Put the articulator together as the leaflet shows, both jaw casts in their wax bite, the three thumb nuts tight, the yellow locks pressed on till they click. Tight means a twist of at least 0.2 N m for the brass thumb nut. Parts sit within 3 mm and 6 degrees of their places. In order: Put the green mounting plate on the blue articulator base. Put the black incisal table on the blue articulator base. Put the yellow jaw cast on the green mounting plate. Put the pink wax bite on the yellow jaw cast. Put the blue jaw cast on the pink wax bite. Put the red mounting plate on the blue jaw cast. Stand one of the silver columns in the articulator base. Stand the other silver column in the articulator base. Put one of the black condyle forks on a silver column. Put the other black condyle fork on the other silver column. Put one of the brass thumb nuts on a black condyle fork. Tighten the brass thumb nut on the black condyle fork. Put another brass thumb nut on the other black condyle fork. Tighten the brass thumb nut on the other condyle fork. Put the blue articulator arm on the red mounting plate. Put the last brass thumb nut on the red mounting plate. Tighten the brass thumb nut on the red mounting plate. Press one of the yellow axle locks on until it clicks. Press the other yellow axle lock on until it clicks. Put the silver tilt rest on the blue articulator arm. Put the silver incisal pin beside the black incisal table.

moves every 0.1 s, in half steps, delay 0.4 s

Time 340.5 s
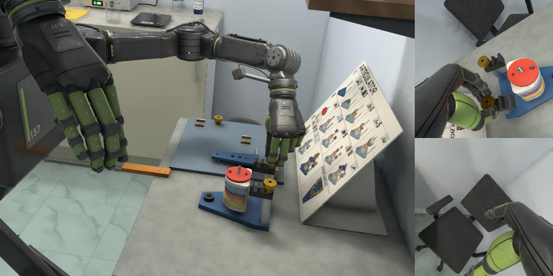C530 R466567363500600500573500431096t515488623i521606624m504606625r487607622l472604602e402556332 L545632460499600501494499600018t523470624i523436625m506439625r490458557l478459551e493590536

L492496498500488500500
L494496499500466500500t490472489i498514495m500511495e492488523
L494496499500466500500t495486496i499507498m500506498
L496496500500482500500t502500500i500499500m500501500
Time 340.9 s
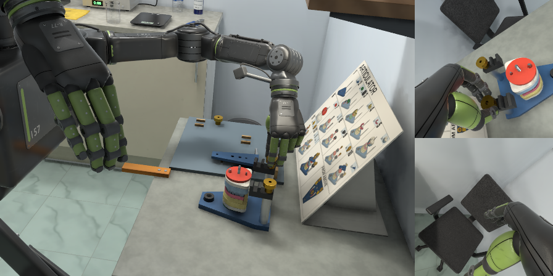C530 R466567363500600500573500431096t515488623i521606624m504606625r487607622l472604602e402556332 L545632460500600501496499600018t523470624i523436625m506440625r490457556l478458551e493591535

Lt503502500i500497500m500499499
Lt503503499i500496500m500497499
L496498500500498500500t499504499i500494500m501493499r500502502l500501502
Lt496504500i500497500m501493500r500501504l501502503
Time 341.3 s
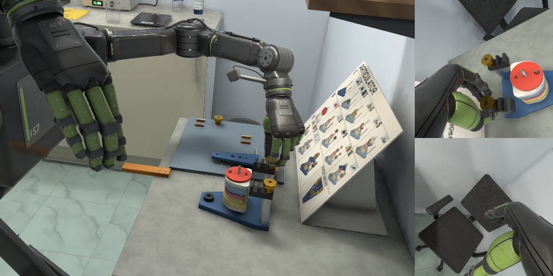C530 R466566363500600500573500431096t515488623i521606624m504606625r487607622l472604602e402555332 L544631460500600501477499597020t519471625i524436625m505438626r490457556l478458551e492589539

L499498502500476500500t495501500m501496500r500502507l501502506
L501498503500442500500t496500500l500501504
L498498504500442500500t497499500m500501500r500500503l500500502e488472521
L497496501498472499500r500500502l500500502
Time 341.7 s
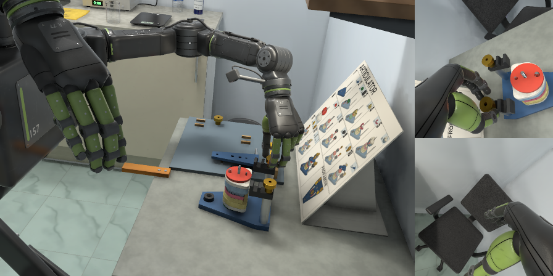C530 R466567363500600500573500431096t515488623i521606624m504606625r487607622l472604602e402556332 L544631460500600501476499597029t521476624i524430625m506432625r490458557l478459552e492589539

Lr500500502
Lr500500502
Ll501500501
Lt499490500i500510500m500505500r500501501
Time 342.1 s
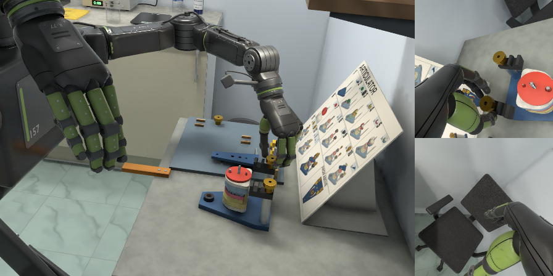C530 R466567363500600500573500431096t515488623i521606624m504606625r487607622l472604602e402556332 L544631460499600501446499584031t516476624i524430625m506430625r490459563l478460557e490585543

L499498502l501500501
Lt500499500i500505500m500505500
Lt500502500i499500500
Lt501484495i498508497m500506497r500500499l500500499
